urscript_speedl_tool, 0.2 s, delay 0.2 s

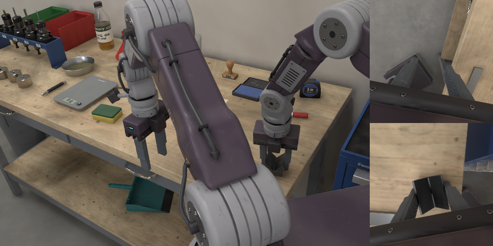R 192 712 788, 7 98 20, 94 0 -33, 50. L -132 609 725, 0 100 0, 58 0 82, 55. Camera 1642, -5 57 82, 100 9 0

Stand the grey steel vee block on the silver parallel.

speedl(in_tool([0.002, -0.052, -0.037, 0.10, -0.01, -0.49]), a=5) # right
rq_move(163) # right
speedl(in_tool([0.000, 0.000, 0.000, 0.00, 0.00, 0.00]), a=5) # left
rq_move(128) # left
